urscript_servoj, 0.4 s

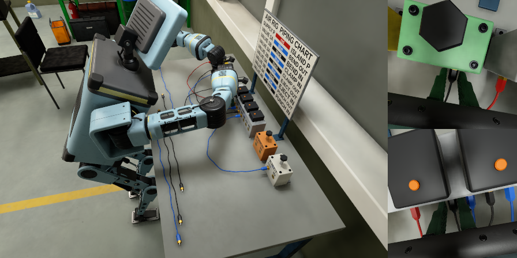R joints 127 6 -97 75 -96 80 -110, 604 13 49, 26 0 -97, -2 -100 0, 21. L joints 124 35 -92 93 80 -82 59, 604 172 48, 26 0 -97, -1 -100 -1, 21. Torso joints 354. Base. Camera 191 -851 861, 16 66 -74, 97 -23 0
servoj([2.2239, 0.1096, -1.6989, 1.3035, -1.6764, 1.3961, -1.9132]) # right
rq_move(207) # right
servoj([2.1657, 0.6076, -1.6106, 1.6274, 1.3924, -1.4269, 1.0215]) # left
rq_move(207) # left
set_torso([0.354])
set_base([0.000, 0.000, 0.0000])

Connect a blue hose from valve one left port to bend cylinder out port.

servoj([2.2362, 0.1148, -1.6906, 1.3165, -1.6641, 1.4109, -1.9087]) # right
servoj([2.1854, 0.6130, -1.6111, 1.6422, 1.4124, -1.4408, 1.0278]) # left
set_torso([0.359])
set_base([0.000, 0.000, 0.0004])
